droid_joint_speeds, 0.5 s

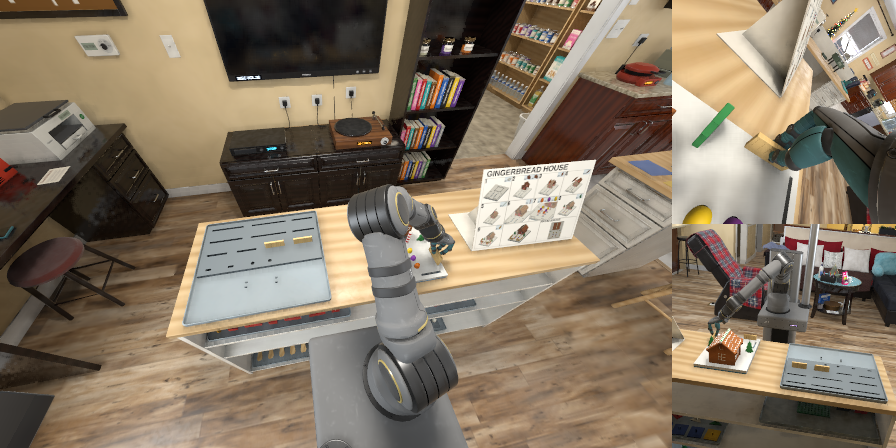R joints -15 46 -50 111 -8 29 84, 389 -281 893, -4 -1 -100, -16 -99 1, 2, tips 13 30 105, 20 43 106, 6 46 105. Torso joints 586. Base. Camera 16 145 1555, 64 -11 -76, -17 -98 0

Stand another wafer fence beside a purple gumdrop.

[-0.04, 0.01, -0.03, 0.09, 0.01, -0.14, 0.06, 1.00, 0.000, 0.000, 0.000, 0.000, 0.000, 0.000, 0.000, 0.000, 0.000, 0.000, 0.000, 0.000, 0.000]
